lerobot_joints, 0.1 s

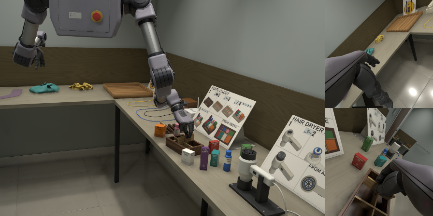R joints -29 19 89 -6 -96 154, 89 -493 84, -4 -12 -99, -84 -53 10, 0, tips 15 41 124, 21 54 126, 5 54 125, -12 43 56, -28 40 51. L joints 23 23 87 24 -73 -1, 593 424 327, 0 0 -100, -100 0 0, 96, tips 15 12 123, 26 -105 124, 5 -106 125, -16 -106 122, -40 -102 103. Torso joints 678. Base. Camera -1449 -273 668, 96 -5 -28, -4 -100 5
{"right_j1.pos": -28.8, "right_j2.pos": 18.7, "right_j3.pos": 89.2, "right_j4.pos": -6.0, "right_j5.pos": -96.1, "right_j6.pos": 154.1, "right_grip.pos": 0, "right_thumb_x.pos": 14.6, "right_thumb_y.pos": 41.0, "right_thumb_z.pos": 123.7, "right_index_x.pos": 21.0, "right_index_y.pos": 53.5, "right_index_z.pos": 125.5, "right_middle_x.pos": 5.0, "right_middle_y.pos": 53.6, "right_middle_z.pos": 124.5, "right_ring_x.pos": -11.8, "right_ring_y.pos": 43.1, "right_ring_z.pos": 56.0, "right_little_x.pos": -27.7, "right_little_y.pos": 40.0, "right_little_z.pos": 50.7, "left_j1.pos": 22.8, "left_j2.pos": 23.4, "left_j3.pos": 87.5, "left_j4.pos": 23.7, "left_j5.pos": -73.4, "left_j6.pos": -1.0, "left_grip.pos": 100, "left_thumb_x.pos": 15.0, "left_thumb_y.pos": 12.0, "left_thumb_z.pos": 123.1, "left_index_x.pos": 25.9, "left_index_y.pos": -105.4, "left_index_z.pos": 124.4, "left_middle_x.pos": 5.0, "left_middle_y.pos": -106.2, "left_middle_z.pos": 125.3, "left_ring_x.pos": -16.1, "left_ring_y.pos": -106.3, "left_ring_z.pos": 121.7, "left_little_x.pos": -39.7, "left_little_y.pos": -102.0, "left_little_z.pos": 103.2, "t1.pos": 677.8, "forward.pos": 0.0, "left.pos": 0.0, "turn_left.pos": 0.0}

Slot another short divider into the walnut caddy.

{"right_j1.pos": -28.6, "right_j2.pos": 18.7, "right_j3.pos": 88.9, "right_j4.pos": -5.6, "right_j5.pos": -96.5, "right_j6.pos": 154.2, "right_grip.pos": 0, "right_thumb_x.pos": 20.0, "right_thumb_y.pos": 74.3, "right_thumb_z.pos": 105.6, "right_index_x.pos": 19.0, "right_index_y.pos": 33.6, "right_index_z.pos": 115.6, "right_middle_x.pos": 5.0, "right_middle_y.pos": 38.4, "right_middle_z.pos": 115.5, "right_ring_x.pos": -11.6, "right_ring_y.pos": 42.3, "right_ring_z.pos": 55.7, "right_little_x.pos": -27.5, "right_little_y.pos": 40.1, "right_little_z.pos": 50.6, "left_j1.pos": 22.7, "left_j2.pos": 23.4, "left_j3.pos": 87.5, "left_j4.pos": 23.7, "left_j5.pos": -73.5, "left_j6.pos": -1.0, "left_grip.pos": 100, "left_thumb_x.pos": 15.0, "left_thumb_y.pos": 12.0, "left_thumb_z.pos": 123.1, "left_index_x.pos": 25.9, "left_index_y.pos": -105.4, "left_index_z.pos": 124.4, "left_middle_x.pos": 5.0, "left_middle_y.pos": -106.2, "left_middle_z.pos": 125.3, "left_ring_x.pos": -16.1, "left_ring_y.pos": -106.3, "left_ring_z.pos": 121.7, "left_little_x.pos": -39.7, "left_little_y.pos": -102.0, "left_little_z.pos": 103.2, "t1.pos": 677.8, "forward.pos": -0.1, "left.pos": 0.0, "turn_left.pos": 0.0}
